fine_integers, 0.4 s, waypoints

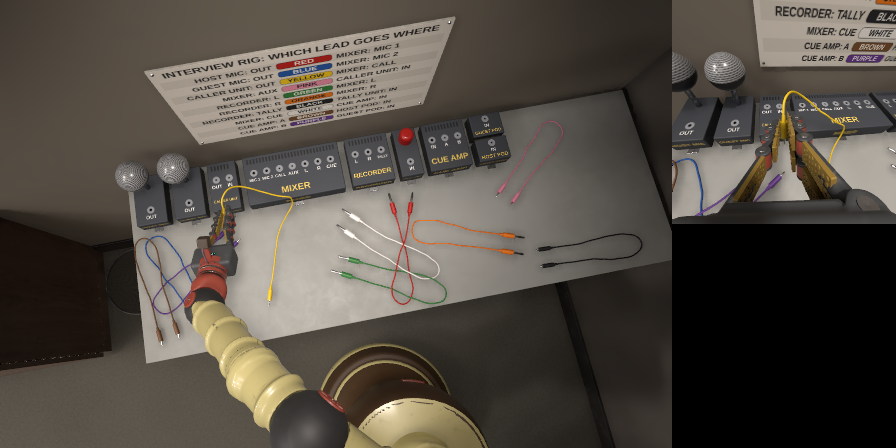R 558 530 148, 82 12 -56, 20 -97 10, 10. Base. Camera 327 219 1294, 21 3 -98, 11 -99 -1
55850,53010,14797,-27437,-3546,-14623,1048,0,0,0

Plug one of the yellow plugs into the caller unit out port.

61377,57386,14742,-24264,-3451,-18128,0,-4,12,1
